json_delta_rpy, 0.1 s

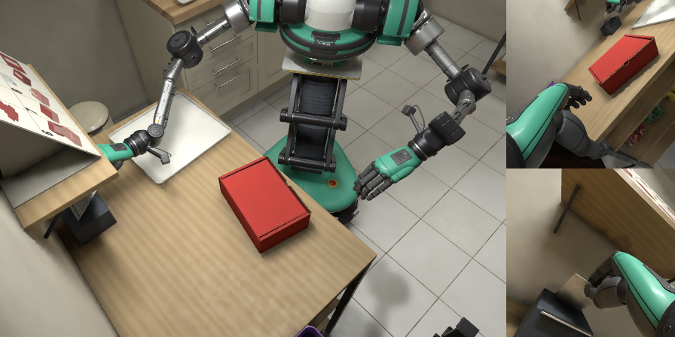R 715 -555 961, 73 -47 -50, 41 -27 87, 0, tips 14 44 122, 17 54 125, 4 54 124, -12 50 120, -28 52 109. L 571 191 970, 12 -17 -98, -55 81 -21, 83, tips 15 2 124, 21 -96 125, 4 -96 126, -12 -96 122, -28 -96 107. Base. Camera 1175 25 1785, -58 -15 -80, -22 97 -3

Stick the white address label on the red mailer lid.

{"right": {"position": {"x": 0.2, "y": -0.4, "z": 9.5}}, "left": {"grip": 0.86}}
